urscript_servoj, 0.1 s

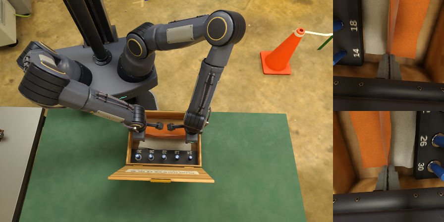R joints -37 65 9 99 -40 38 3, 344 111 68, 0 0 -100, 97 -25 0, 2. L joints 39 41 24 112 -63 39 -72, 401 319 66, 0 0 -100, -97 25 0, 2. Torso joints 592. Base. Camera 629 169 1002, -37 7 -93, 22 98 -1
servoj([-0.6478, 1.1380, 0.1581, 1.7222, -0.6930, 0.6575, 0.0457]) # right
rq_move(250) # right
servoj([0.6829, 0.7208, 0.4115, 1.9625, -1.0977, 0.6775, -1.2633]) # left
rq_move(250) # left
set_torso([0.592])
set_base([0.000, 0.000, 0.0000])

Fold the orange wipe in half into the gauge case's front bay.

servoj([-0.6239, 1.1882, 0.1337, 1.6815, -0.7136, 0.6364, 0.0247]) # right
rq_move(216) # right
servoj([0.6702, 0.8012, 0.4089, 1.9034, -1.1465, 0.6751, -1.2253]) # left
rq_move(216) # left
set_base([0.000, 0.000, 0.0001])
